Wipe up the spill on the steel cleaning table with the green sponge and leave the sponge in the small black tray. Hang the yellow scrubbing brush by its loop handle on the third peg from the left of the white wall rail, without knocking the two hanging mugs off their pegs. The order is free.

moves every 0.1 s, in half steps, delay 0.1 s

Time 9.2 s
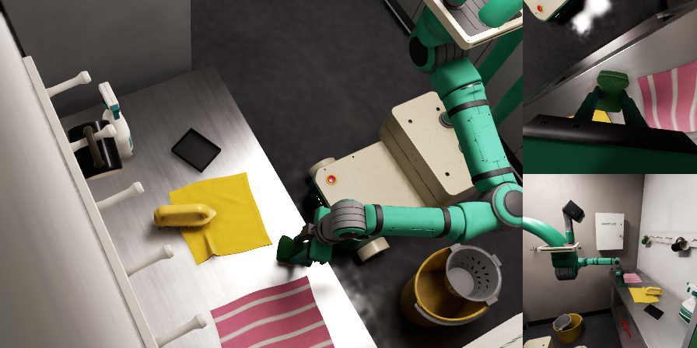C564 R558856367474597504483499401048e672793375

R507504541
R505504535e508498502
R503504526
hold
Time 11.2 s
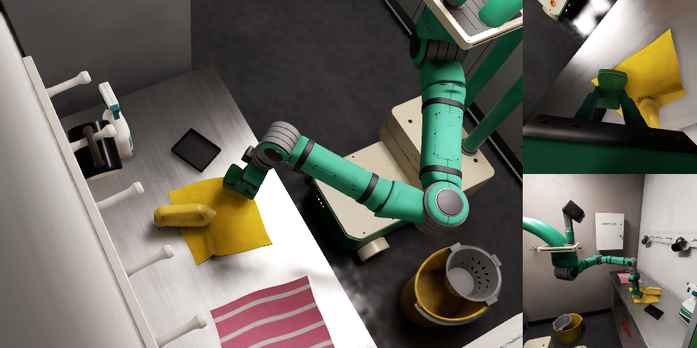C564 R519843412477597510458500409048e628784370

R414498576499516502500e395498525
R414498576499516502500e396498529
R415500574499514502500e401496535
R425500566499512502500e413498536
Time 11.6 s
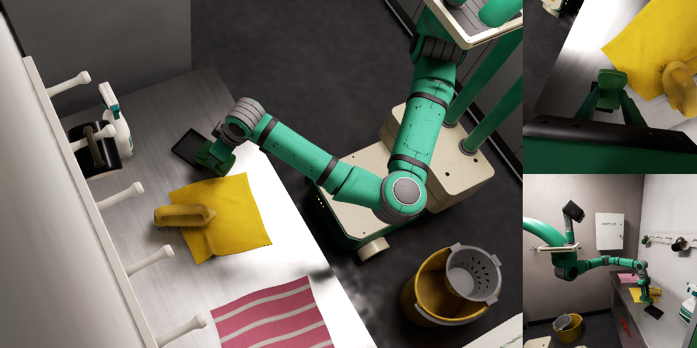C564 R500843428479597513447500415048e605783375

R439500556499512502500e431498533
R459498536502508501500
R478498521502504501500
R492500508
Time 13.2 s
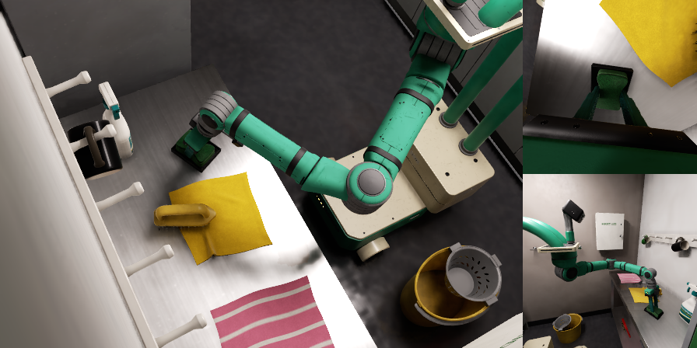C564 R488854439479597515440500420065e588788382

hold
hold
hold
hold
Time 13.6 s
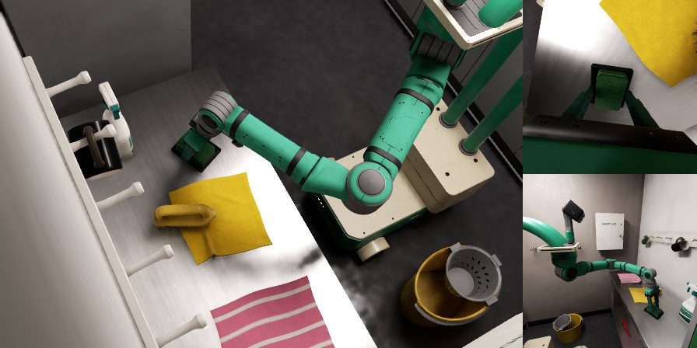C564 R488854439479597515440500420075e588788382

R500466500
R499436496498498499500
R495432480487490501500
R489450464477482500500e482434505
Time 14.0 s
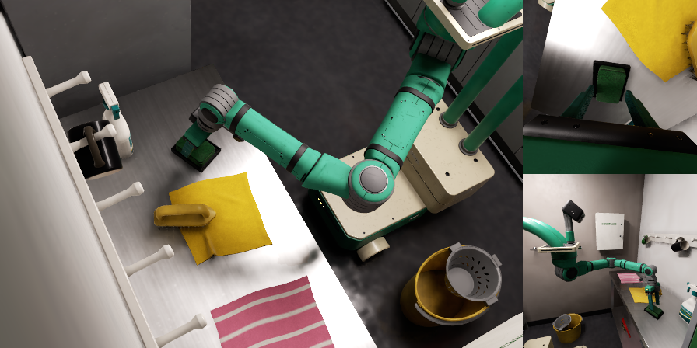C564 R488845438479597513442499419075e588785382

R487466457473478501500
R486480453471476500500
R487486451469476500500
R486486453469476500500
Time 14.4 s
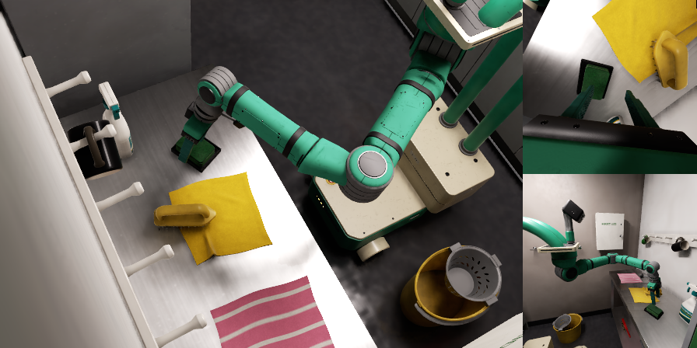C564 R485839428478597490456481412075e584773384

R488488453468474502500
R490486454466474501466
R490486454467476499500e462464531
R488484455469476500500e461466535
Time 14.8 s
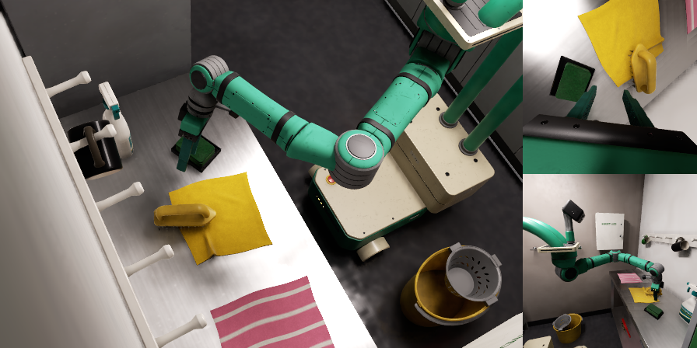C564 R483836418483592464472460412048e577765389

R488484453468476502500
R490484454468476502500
R492484454469476500500
R492482456469474500500e457486544
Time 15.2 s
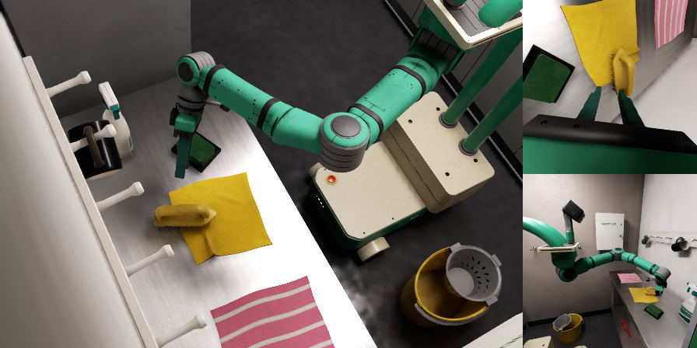C564 R480833408491581442488441420041e569760396

R491482458468474502500e454470552
R491480458468476502500e456472552
R492480462471480500500e462488546
R494486469477482500500e468492541
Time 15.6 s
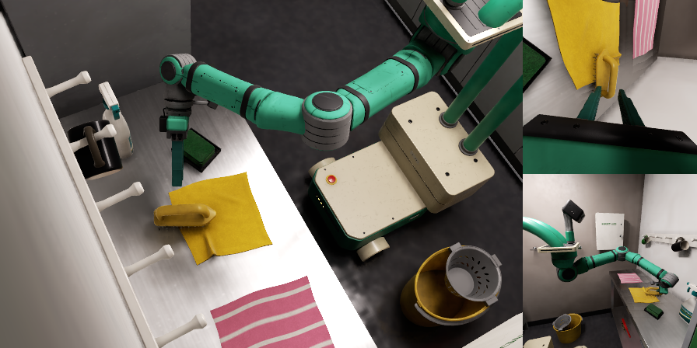C564 R479829398503565424502424435041e559755406

R497490481485488500500e477488531
R497494489492494500500e486488521
Re493494510
hold
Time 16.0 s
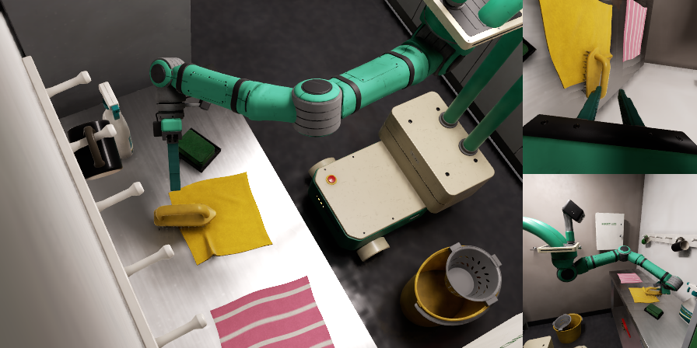C564 R478827394509557419507418443041e554753413

hold
R502520484496502501500
R506540471492504500500
R506550462492504500500
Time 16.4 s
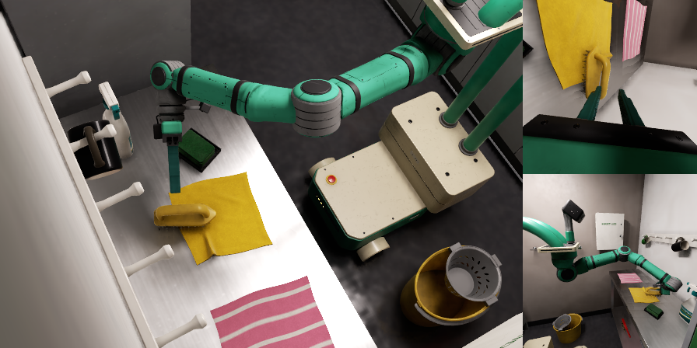C564 R478832391508555417506417445041e554756412

R506544462494504500500
R504536462496502499500e505516491
R503526468
R502514478
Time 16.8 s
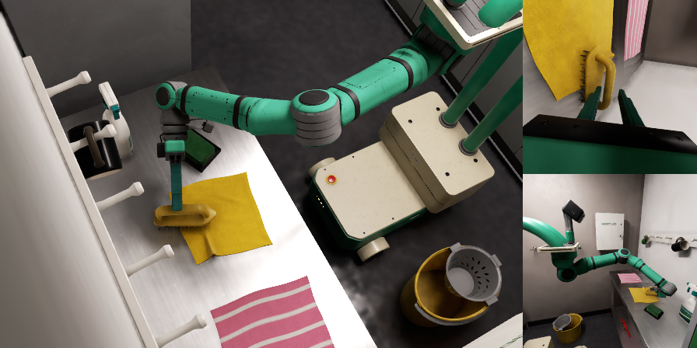C564 R479840383507552415504415448041e555760410

R502508484
hold
hold
R500500500499500502460
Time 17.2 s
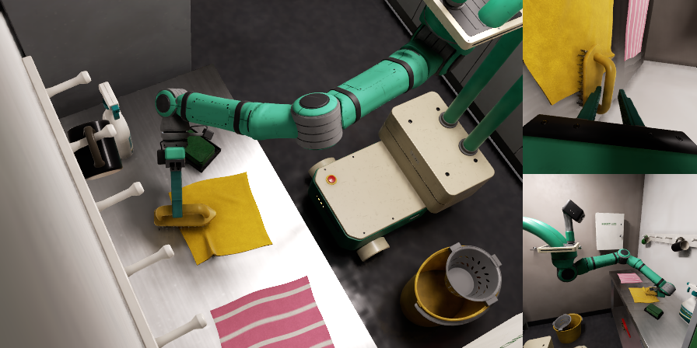C564 R480841381507552415504415448041e556761409

hold
hold
hold
R500496500
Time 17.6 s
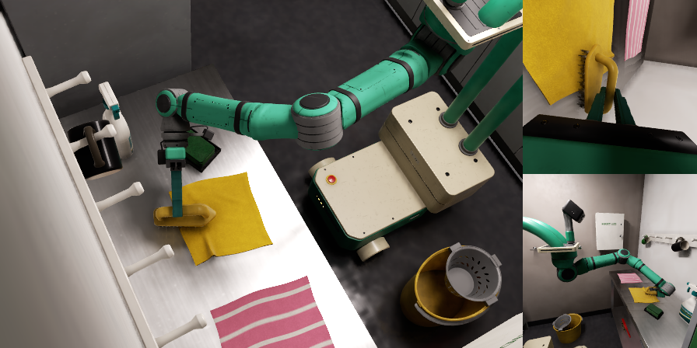C564 R480841381507552415505415448020e556761409

R500476500
R501452498499502498500
R502430494497504495500e511452499
R505424491496506491500e515446500
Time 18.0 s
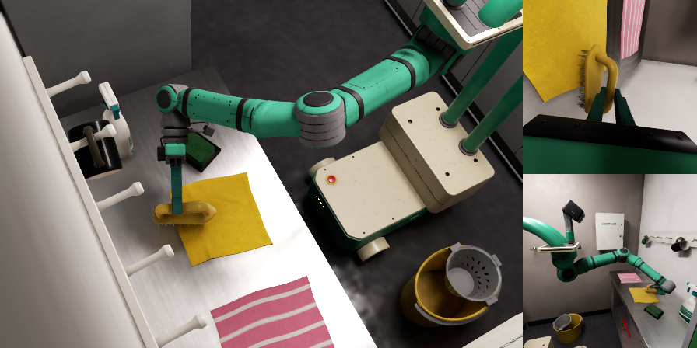C564 R480834381506552415504414448020e557758408

R506434487497508489500e515454498
R506454485495508488500e514468496
R504472487496506493500e509480498
R502486492497504495500
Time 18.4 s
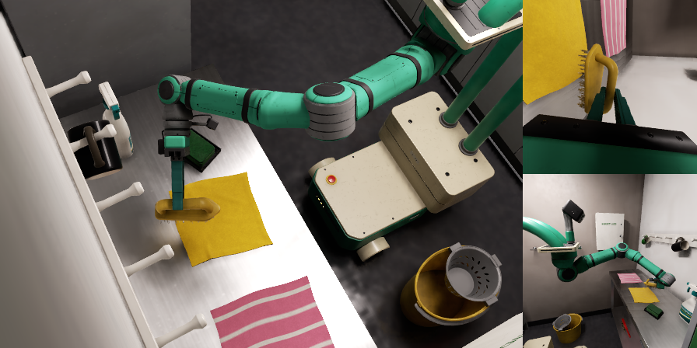C564 R481822378505549413494413451020e560748408

hold
hold
hold
R505474489496506491500
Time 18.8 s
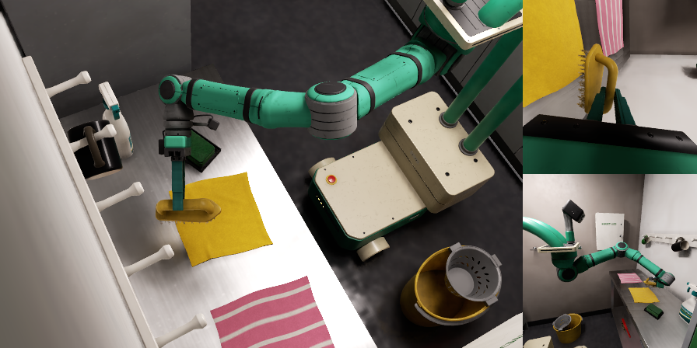C564 R481821378505548412492413452020e561747407

R510450478492514483500
R513430468492520477500
R514422464489522472500
R514418464489524472500e542450483
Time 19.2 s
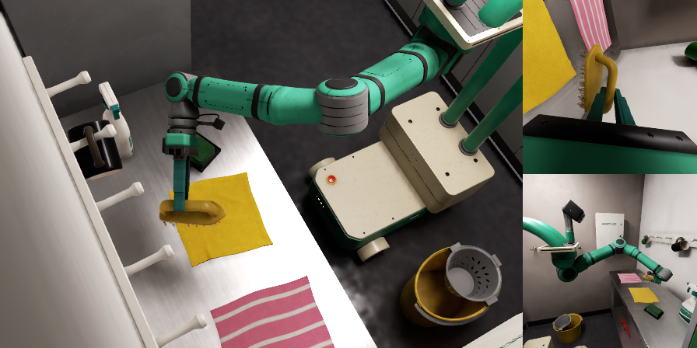C564 R483809372501543410475413458020e565740406

R514420464487524471500e548458478
R515420463487524471500e551468473
R513420462487524471500e555476468
R515420461487522471500e559488460
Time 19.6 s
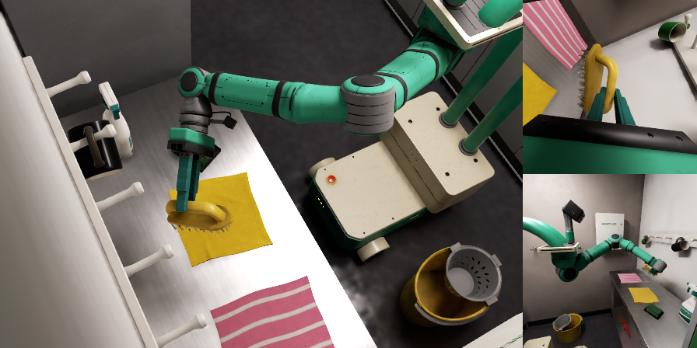C564 R487792365493536407450418472020e575730401

R514418464487522471500e562498457
R514420464487524471500e564506456
R513420462487524471500e564510456
R513420462487524471500e564514458
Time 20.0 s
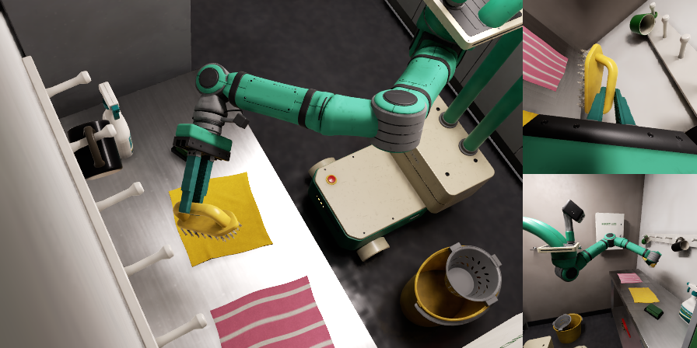C564 R490775357483531406430429489020e588729392

R510420463487524471500e561518461
R512420464487524471500e560520463
R514422464487524471500e560524465
R516420465485524471500e559514473
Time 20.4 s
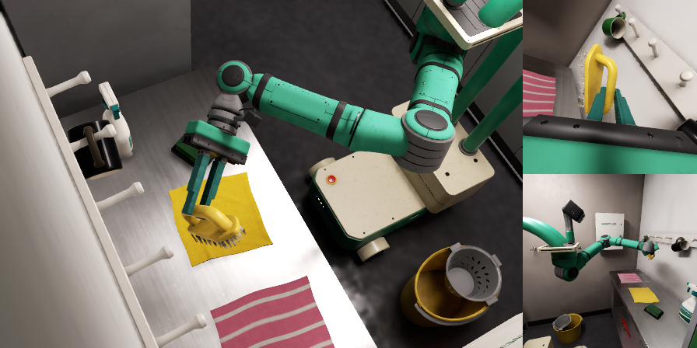C564 R492757349473528408416446508020e601733384

R514420466485524471500e554514478
R514420466487524471500e548518478
R514424464489524474500e547504486
R513432468488522476500e541502489
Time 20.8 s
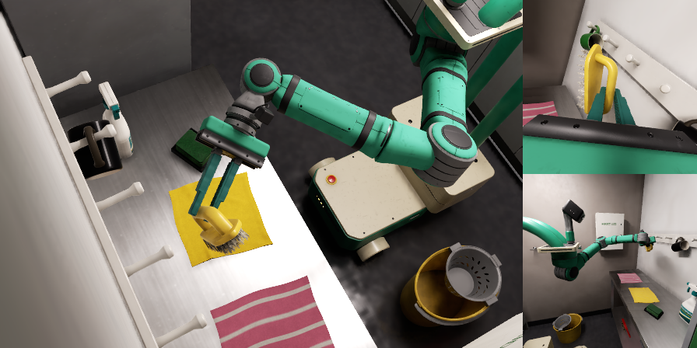C564 R496740341462527411410466528020e613736379

R509442476489518478500e529500494
R505462483494512486500
R505476491496506493500
R501490496497502497500
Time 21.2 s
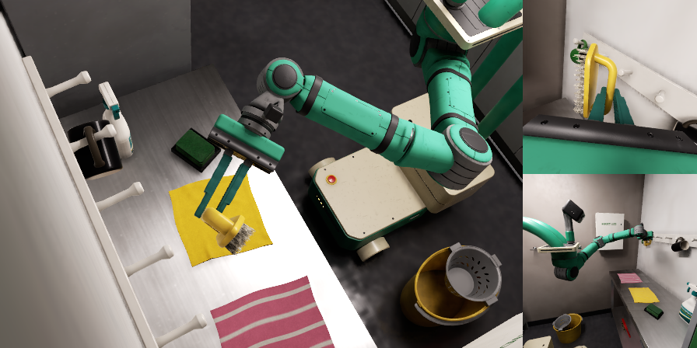C564 R498730336456528415410480540017e619736377

hold
hold
hold
R496500499499510504500
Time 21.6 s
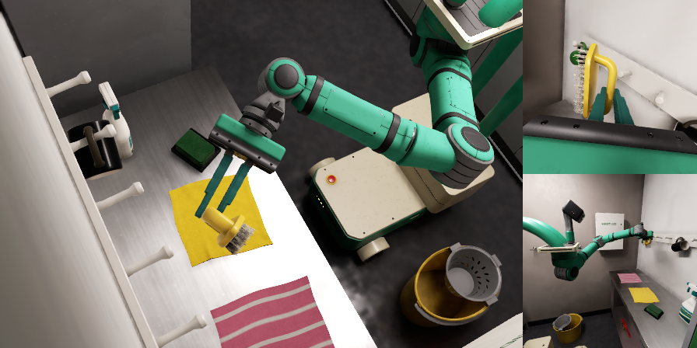C564 R498729336456527415411481541017e620735378

R490500497497518510500
R487502494498524514500
R480502497498530514500
R483500495498532516500
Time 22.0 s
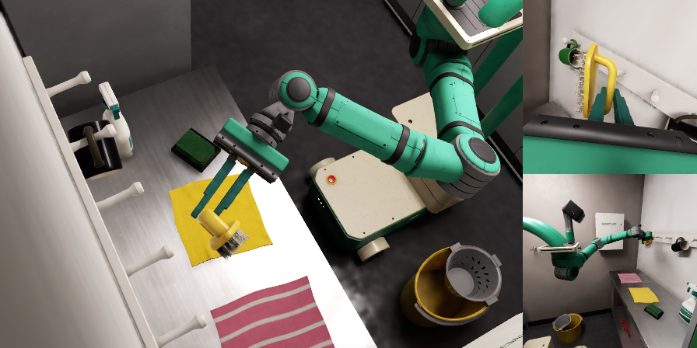C564 R495730335442523421419476553017e625740375

R485500496496530515500
R488498497496526515500
R490498499497522512500
R492500500500514508500
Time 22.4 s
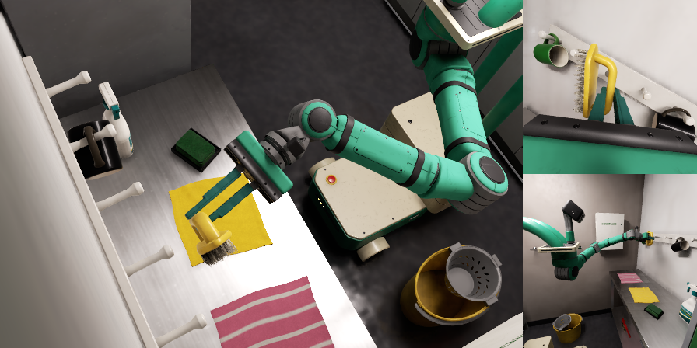C564 R492730335426514435434469569017e634751371

R496500499499508504500
R498500499499504502500
R500498500
hold
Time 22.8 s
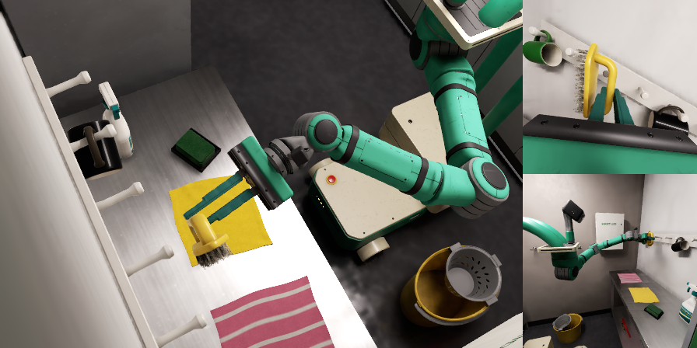C564 R491730334422512439439467572017e637755370

hold
R478504490
R458508480501500498500
R451508476
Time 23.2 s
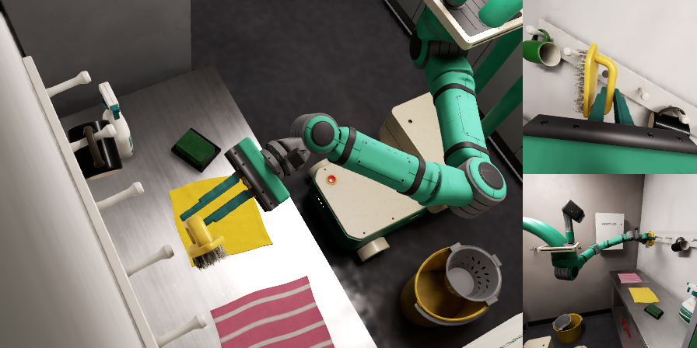C564 R488730333422512439439467572017e635755370

R458504478
R460506479
R462504479
R462502479
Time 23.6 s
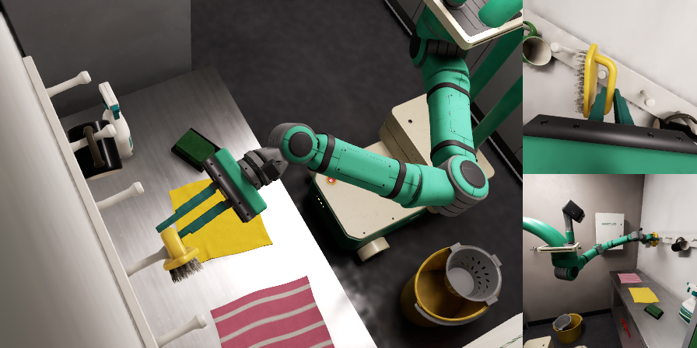C564 R478732327422513439439467572017e624756371

R462504481
R465510484
R475514485
R486518490
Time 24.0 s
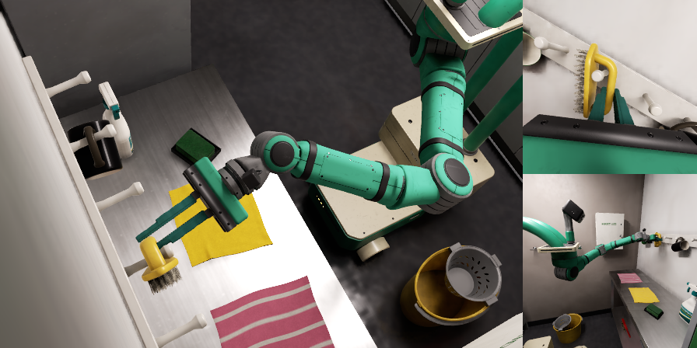C564 R471733324422513439439467572017e618756372

R497518497
R500512500
hold
hold
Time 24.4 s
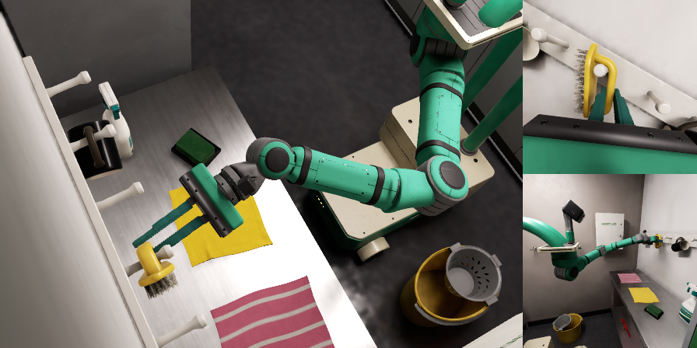C564 R470736323422513439439467572017e617759372

hold
R499498502500500500521
hold
hold
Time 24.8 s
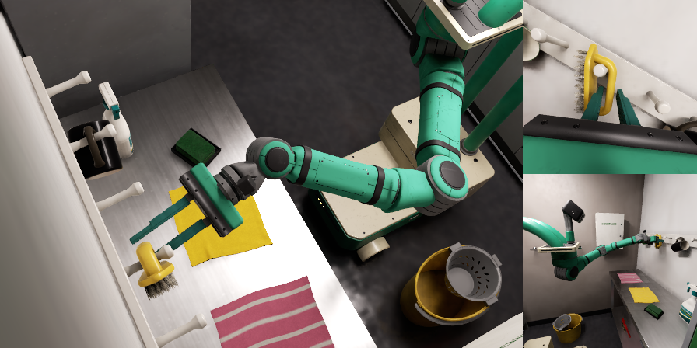C564 R470736323422513439439467572038e617758372

hold
R510498507
R530496521
R550492535e550492491
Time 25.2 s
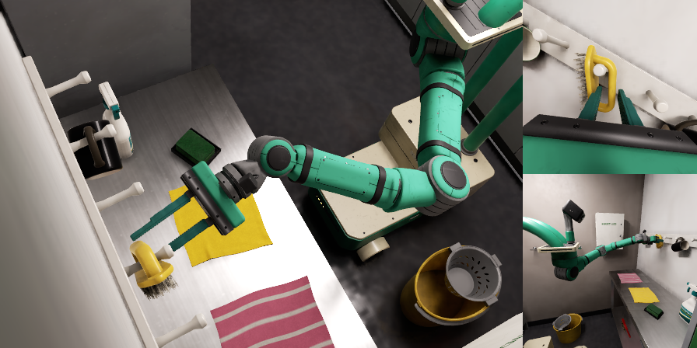C564 R472736325422513439439467572038e618758372

R562492544
R575494550
R587498553
R589496552
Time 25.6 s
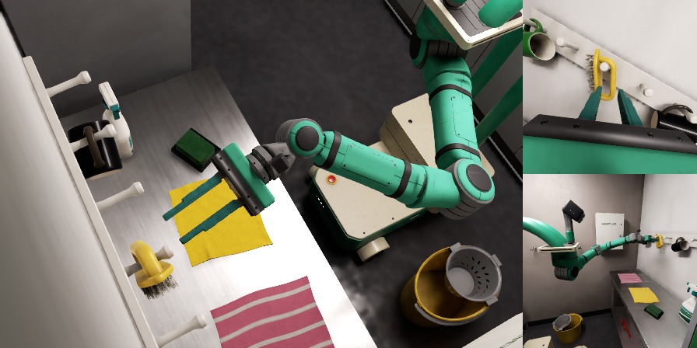C564 R486734335422512439439467572038e630758370

R579498545
R558500531502500499540
R536500518502500499540
R516500509500500500540
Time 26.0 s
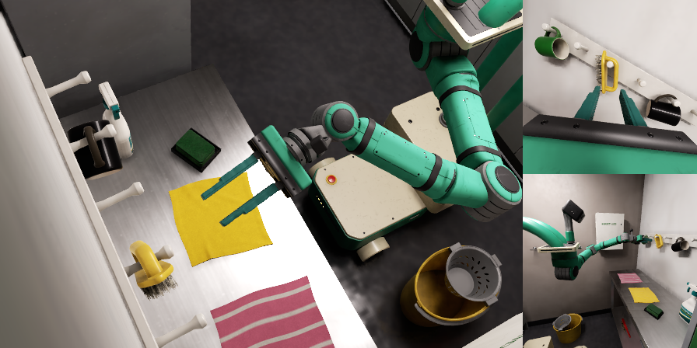C564 R501734343422513439439467572062e645758370

R505500504500500500540
R500500500500500500540
R500500500500500500512
hold
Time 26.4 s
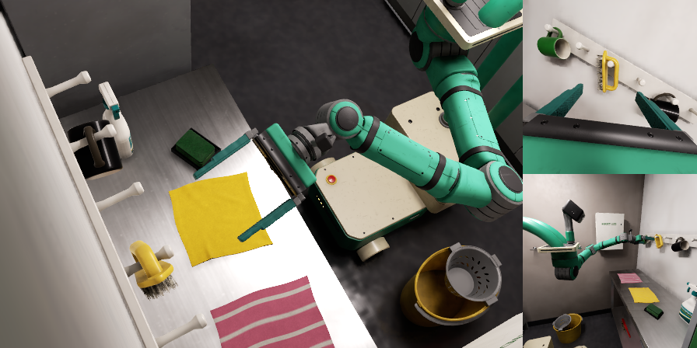C564 R503734344422513439439467572128e647758370

hold
hold
hold
hold
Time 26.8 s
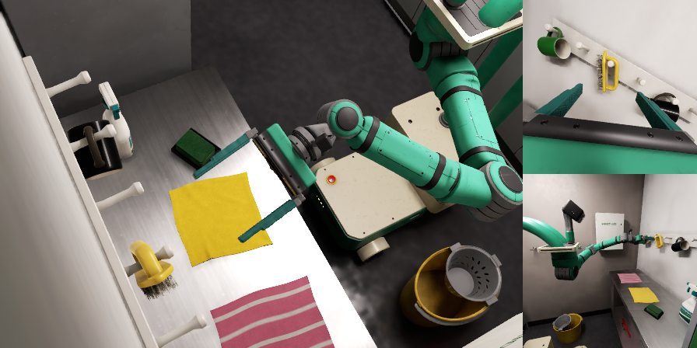C564 R503734344422513439439467572128e647758370

hold
hold
hold
hold
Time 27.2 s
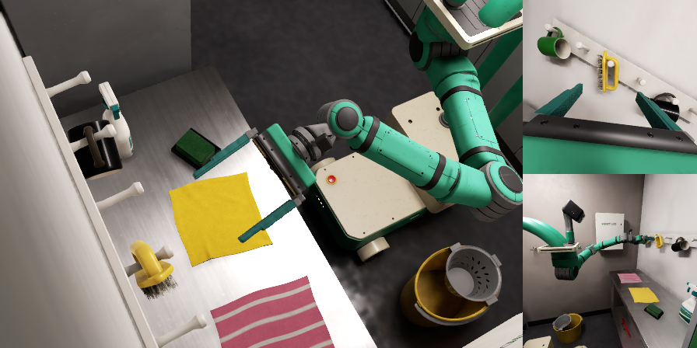C564 R503734344422513439439467572128e647758370

hold
hold
hold
hold
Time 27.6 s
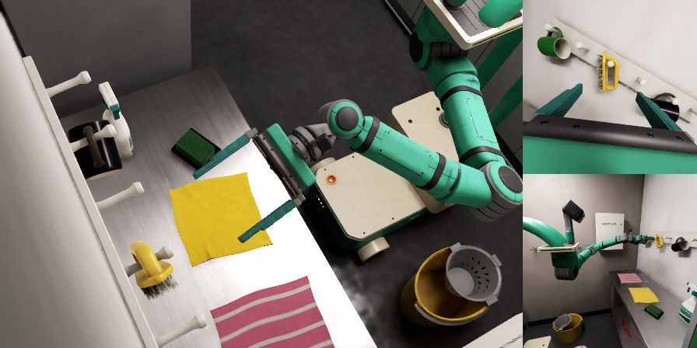C564 R503734344422513439439467572128e647758370

hold
hold
hold
hold
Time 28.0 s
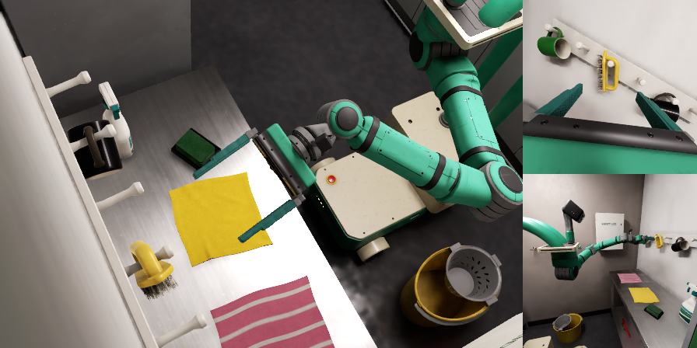C564 R503734344422513439439467572128e647758370

done
